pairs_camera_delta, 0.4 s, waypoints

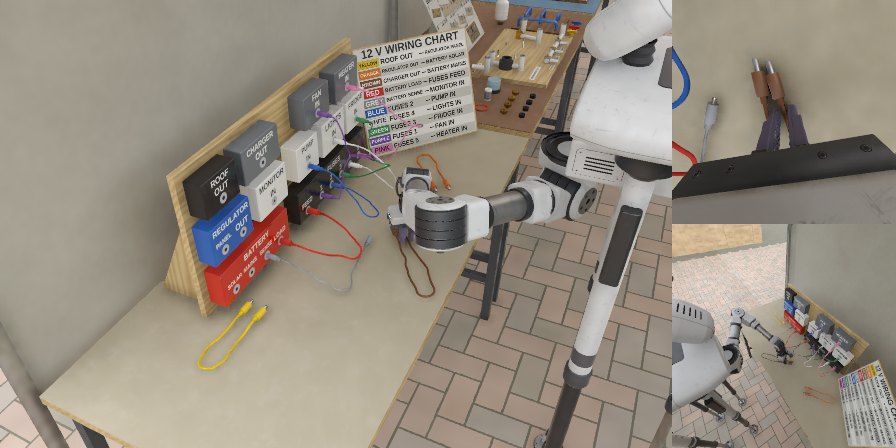R 190 35 1639, -1 61 79, 97 -17 15, 12. Base. Camera 1051, -4 -79 -61

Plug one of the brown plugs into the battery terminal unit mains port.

position x=+0 y=+0 z=+0 grip=-12
